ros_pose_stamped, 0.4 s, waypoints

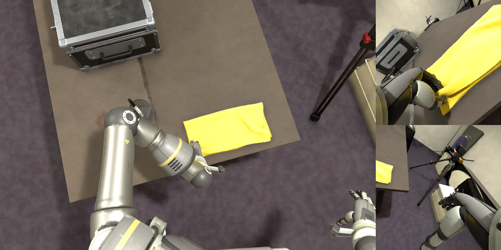R 632 -305 253, 0 0 -100, 100 0 0, 81, tips 13 -10 103, 18 89 104, 3 89 105, -11 90 102, -24 88 86. L 583 169 21, 3 3 -100, -73 -69 -4, 12, tips 13 -28 104, 20 -53 105, 5 -52 105, -8 -34 52, -18 -33 47. Camera 451 115 1181, 17 11 -98, 50 -87 -1
right_pose: {position: {x: 0.6319, y: -0.3050, z: 0.2534}, orientation: {x: 0.707, y: 0.707, z: 0.000, w: 0.000}}
right_gripper: {position: 0.0806}
right_thumb: {thumb_x: 0.0125, thumb_y: -0.0103, thumb_z: 0.1033}
right_index: {index_x: 0.0177, index_y: 0.0890, index_z: 0.1043}
right_middle: {middle_x: 0.0033, middle_y: 0.0895, middle_z: 0.1053}
right_ring: {ring_x: -0.0105, ring_y: 0.0899, ring_z: 0.1022}
right_little: {little_x: -0.0237, little_y: 0.0878, little_z: 0.0858}
left_pose: {position: {x: 0.5826, y: 0.1691, z: 0.0207}, orientation: {x: -0.918, y: 0.396, z: -0.008, w: 0.019}}
left_gripper: {position: 0.0116}
left_thumb: {thumb_x: 0.0132, thumb_y: -0.0283, thumb_z: 0.1042}
left_index: {index_x: 0.0196, index_y: -0.0526, index_z: 0.1050}
left_middle: {middle_x: 0.0054, middle_y: -0.0524, middle_z: 0.1049}
left_ring: {ring_x: -0.0084, ring_y: -0.0338, ring_z: 0.0522}
left_little: {little_x: -0.0180, little_y: -0.0330, little_z: 0.0474}

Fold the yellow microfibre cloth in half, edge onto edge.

right_pose: {position: {x: 0.6319, y: -0.3053, z: 0.2533}, orientation: {x: 0.707, y: 0.707, z: 0.000, w: 0.000}}
left_pose: {position: {x: 0.5767, y: 0.1630, z: 0.0257}, orientation: {x: -0.918, y: 0.396, z: -0.008, w: 0.019}}
left_gripper: {position: 0.0270}
left_thumb: {thumb_x: 0.0124, thumb_y: -0.0178, thumb_z: 0.1044}
left_index: {index_x: 0.0196, index_y: -0.0603, index_z: 0.1050}
left_middle: {middle_x: 0.0054, middle_y: -0.0601, middle_z: 0.1052}
left_ring: {ring_x: -0.0084, ring_y: -0.0342, ring_z: 0.0552}
left_little: {little_x: -0.0174, little_y: -0.0323, little_z: 0.0496}
